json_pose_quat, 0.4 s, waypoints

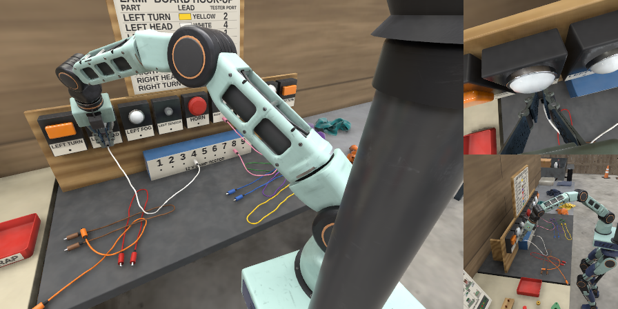R 635 440 197, 48 6 -87, 14 -99 1, 13. Base. Camera -158 269 558, 81 -28 -52, -33 -94 -1
{"arm": {"position": [0.635, 0.440, 0.197], "rotation": [0.015, -0.965, -0.070, -0.251], "gripper": 0.013}, "base": [0.000, 0.000, 0.000]}

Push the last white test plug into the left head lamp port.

{"arm": {"position": [0.639, 0.441, 0.198], "rotation": [0.018, -0.963, -0.071, -0.258], "gripper": 0.000}}
